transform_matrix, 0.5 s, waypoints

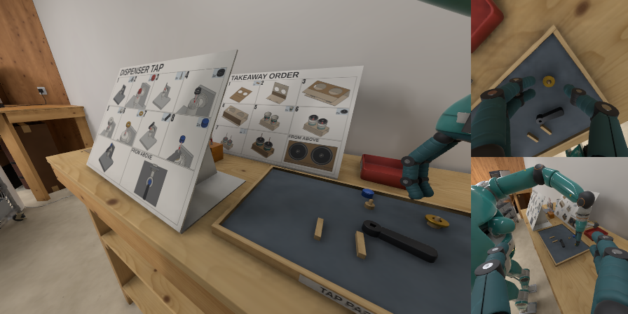R 335 -249 1170, 11 95 -29, 99 -13 -3, 126, tips 0 -75 146, 12 74 147, -12 74 147. L 527 3 916, 0 -1 -100, -46 -89 1, 44, tips 0 31 145, 12 -30 146, -12 -30 147. Base. Head 48 22. Camera 170 69 1061, 62 69 -37, 74 -67 0
right matrix: 0.065 0.992 0.112 0.335 0.282 -0.126 0.951 -0.249 0.957 -0.030 -0.288 1.170; gripper: 0.126; thumb: 0.000 -0.075 0.146; index: 0.012 0.074 0.147; middle: -0.012 0.074 0.147
left matrix: 0.886 -0.464 0.001 0.527 -0.464 -0.886 -0.007 0.003 0.004 0.005 -1.000 0.916; gripper: 0.044; thumb: 0.000 0.031 0.145; index: 0.012 -0.030 0.146; middle: -0.012 -0.030 0.147
base: 0.000 0.000 0.000
head: 0.836 0.382

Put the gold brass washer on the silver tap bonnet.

right matrix: 0.065 0.992 0.112 0.334 0.281 -0.126 0.951 -0.249 0.957 -0.031 -0.287 1.169
left matrix: 0.886 -0.464 0.004 0.527 -0.464 -0.886 -0.008 0.004 0.007 0.005 -1.000 0.910; index: 0.012 -0.029 0.146
base: 0.000 0.000 0.001
